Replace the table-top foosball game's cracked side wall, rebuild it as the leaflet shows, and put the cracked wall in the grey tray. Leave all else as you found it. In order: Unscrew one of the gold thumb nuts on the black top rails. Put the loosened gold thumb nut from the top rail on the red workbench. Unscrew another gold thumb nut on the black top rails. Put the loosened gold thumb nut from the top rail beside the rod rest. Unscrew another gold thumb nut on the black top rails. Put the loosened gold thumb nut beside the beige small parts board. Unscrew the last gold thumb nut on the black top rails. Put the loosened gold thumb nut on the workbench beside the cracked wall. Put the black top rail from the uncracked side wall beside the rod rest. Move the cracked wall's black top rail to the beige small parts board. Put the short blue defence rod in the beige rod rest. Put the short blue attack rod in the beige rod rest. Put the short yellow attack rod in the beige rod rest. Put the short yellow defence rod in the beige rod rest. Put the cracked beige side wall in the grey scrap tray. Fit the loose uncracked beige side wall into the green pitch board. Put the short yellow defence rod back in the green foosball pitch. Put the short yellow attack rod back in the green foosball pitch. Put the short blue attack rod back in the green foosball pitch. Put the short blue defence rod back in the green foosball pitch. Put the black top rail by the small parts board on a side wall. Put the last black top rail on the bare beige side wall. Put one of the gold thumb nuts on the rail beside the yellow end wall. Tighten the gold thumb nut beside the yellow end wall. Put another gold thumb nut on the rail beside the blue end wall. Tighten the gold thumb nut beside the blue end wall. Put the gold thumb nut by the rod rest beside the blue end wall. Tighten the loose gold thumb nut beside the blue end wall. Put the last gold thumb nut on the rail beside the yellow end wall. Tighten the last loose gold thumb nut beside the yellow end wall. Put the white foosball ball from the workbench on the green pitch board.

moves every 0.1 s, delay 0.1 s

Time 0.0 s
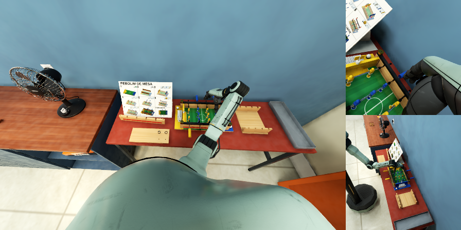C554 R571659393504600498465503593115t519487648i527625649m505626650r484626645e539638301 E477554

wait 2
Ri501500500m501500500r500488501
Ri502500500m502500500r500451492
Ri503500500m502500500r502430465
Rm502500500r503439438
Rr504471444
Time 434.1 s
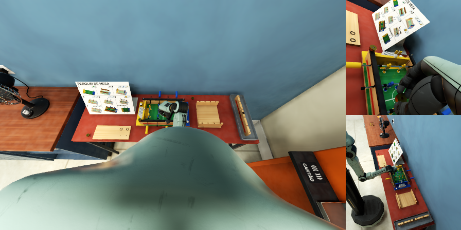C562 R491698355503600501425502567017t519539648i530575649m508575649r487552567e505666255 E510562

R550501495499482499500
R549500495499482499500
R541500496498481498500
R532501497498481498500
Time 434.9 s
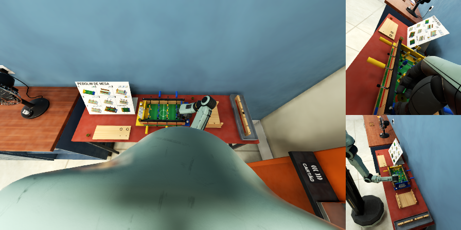C562 R522702352503600502405502531017t519539648i530575649m508575649r487552567e516662270 E510562

R500512500
R499505500
hold
hold
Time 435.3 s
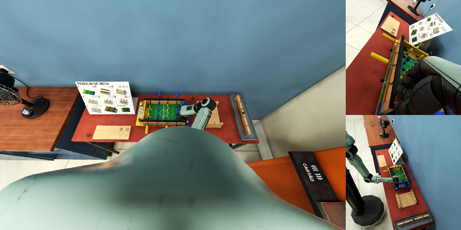C562 R522706351504600502405503531017t519539648i530575649m508575649r487552567e516662269 E510562

R500503500
R499506500
R499505500
R500503500
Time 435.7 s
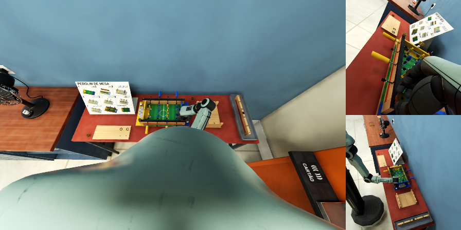C562 R522708352504600502405503531017t519539648i530575649m508575649r487552567e515663269 E510562

R500504500
R500506500t502511496i499495499m500493497
R500507500
R500508500
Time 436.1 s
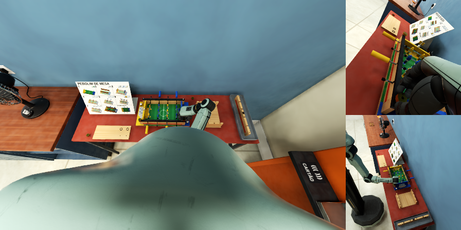C562 R522708352504600502405503531016t519540647i530575649m508575649r487552567e515663270 E510562

hold
hold
hold
R500502498
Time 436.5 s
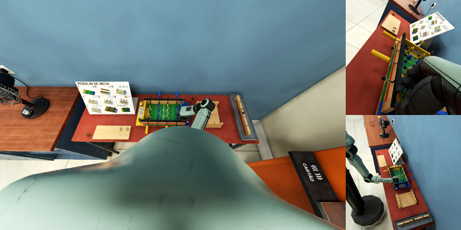C562 R522709352504600502405503531017t520540647i531575649m508575649r487552567e515663270 E510562

R501499499
R500496499
R500493500
hold
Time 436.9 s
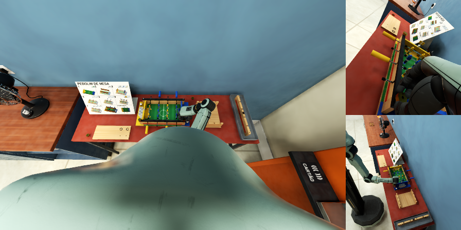C562 R522708351504600502405503531017t521539647i531575649m508575649r487552567e515663269 E510562

hold
hold
hold
hold
R501500500t500511498
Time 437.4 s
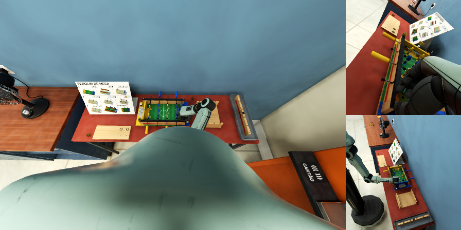C562 R522707352504600502405503531017t521539647i531575649m508575649r487552567e515663269 E510562

R501502500
R500503500
R500504500
R500505500
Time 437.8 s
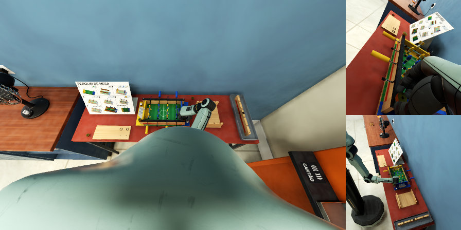C562 R522708352504600502405503531017t520539648i531575649m508575649r487552567e515663269 E510562

R500505499
R500504500
R500503500
hold
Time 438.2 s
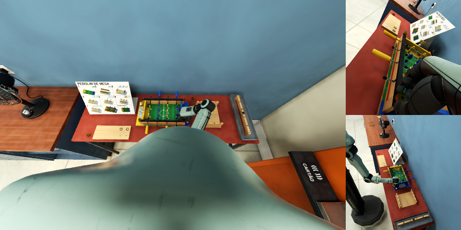C562 R522710352504600502405503531017t521539648i531575649m508574648r487552567e515663269 E510562

Rt499512496m500496499
hold
R501500500500503500500
R500500500500521500500
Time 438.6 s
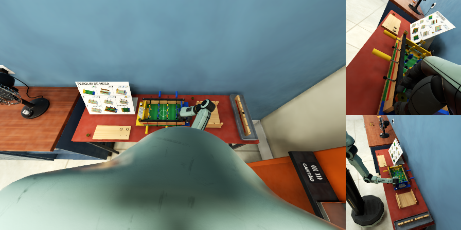C562 R523710351503600502406503533017t520539648i531575649m508574648r487552567e515663269 E510562

R500501500500539499500
R500500500500544499500
R500500500500543500500
R500501501501534500500t500506498i500497499m500497499
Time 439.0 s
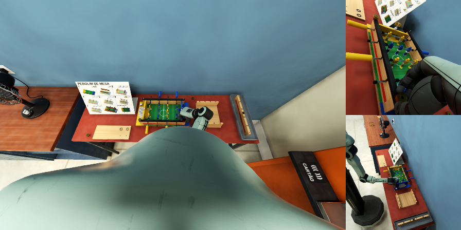C562 R525710352504600498442503582017t520539648i531575649m508575649r487552567e507666253 E510562

R500501501501516499500t500501500i500499500m500499500
Rt501500500i500501500m500501500
R501501501500500500500
Rt500500499i500502500m500502500
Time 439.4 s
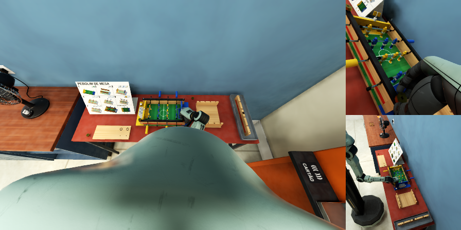C562 R525711352504600499455503589020t520537649i531576650m508575649r487552567e505666248 E510562

Rm500502500
Rt499496500i500505500m500505500
Rt499490500i499510500m500509500r500498505
R500500500500496500500t499490501i499508500m500507501r500496508
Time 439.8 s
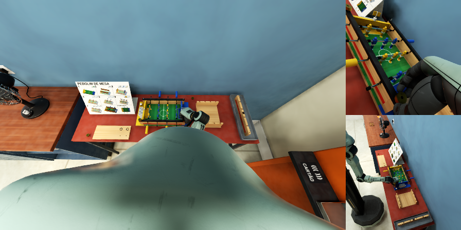C562 R525711352504600499455503589029t520533648i531582650m508580649r487552568e505666249 E510562

R500500500500481500500t500494500i500504500m500505501r500497509
R500499500500468500500r500499507
R500499501500476500500r500500505
hold
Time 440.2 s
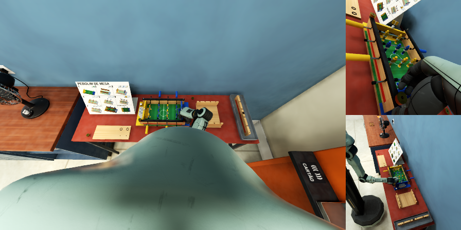C562 R524710352505600501428503570039t520527648i531586650m508585650r487548578e509665256 E510562

R500500499499498501500
hold
R500499500500500500500
R499500501
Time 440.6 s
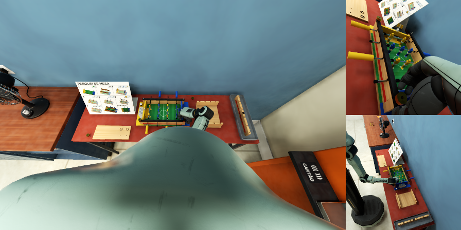C562 R524710352504600500427503568039t520527648i531586650m508585650r487548579e510665258 E510562

R494499505
R488496509
R488497506
R493499500t500502500
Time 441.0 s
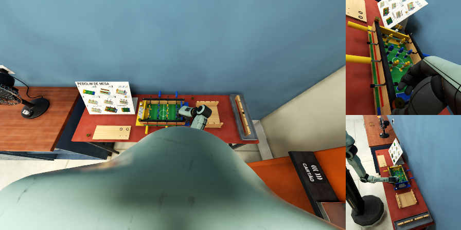C562 R520710354504600500427503568045t519521649i531586650m508585650r487548579e509665258 E510562

R495499498t501507500
R494500498t501508500
R493500499t501509499
R493501500t501510499
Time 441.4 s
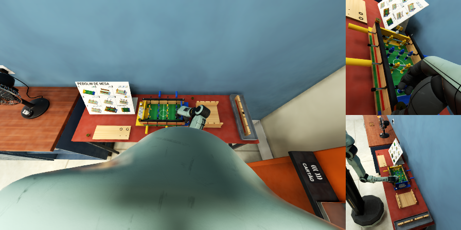C562 R518709353504600500427503568046t519521649i531586650m508585650r487548579e508666257 E510562

R493501501t501512499
R494501503t500512498
R494501504t499513498
R495500505
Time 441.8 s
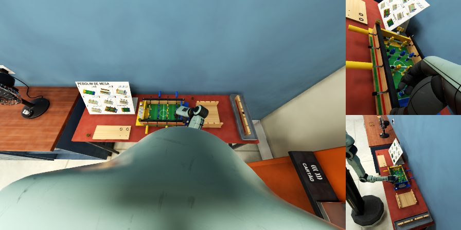C562 R516710354504600500427503569040t523527649i531586650m508585650r487548579e508666257 E510562

R496500506t496509498
R498500506t495505499
R499500505t494501500
R499500505t494498500
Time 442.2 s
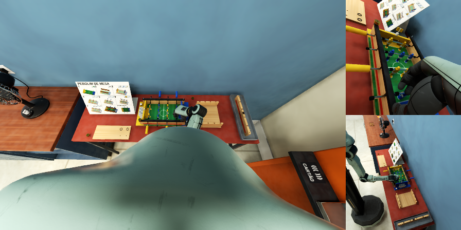C562 R514710355504600500427503569031t522535647i531586650m508585650r487548579e508665257 E510562

R499500506t494496500
R501500506t494495500
R502500506t494494501
R503500506t495493501
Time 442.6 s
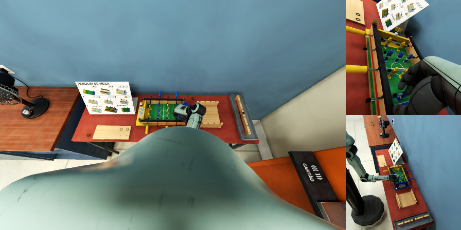C562 R514710358504600500427503569033t519533647i531586650m508585650r487548579e509665259 E510562

R504500505t495492501
R505501505t496492501
R505501504t496491501
R506501503t496490501
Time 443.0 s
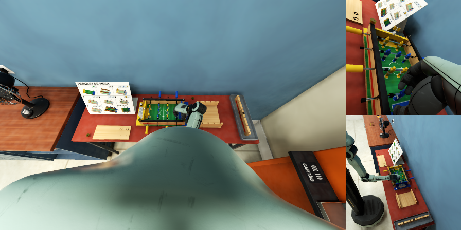C562 R514710360504600500427503569035t518531648i531586650m508585650r487548579e510665261 E510562

R507501502t497490501
R508501501t498489501
R508501500t499488501
R507501499t500488501
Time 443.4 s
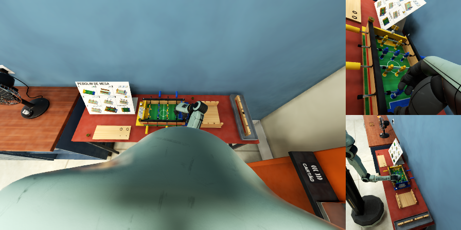C562 R517710361504600500427503568037t516529648i531586650m508585650r487548579e511664263 E510562

R507501498t501488501
R507502497t503489501
R506502495
R505501495t505494501
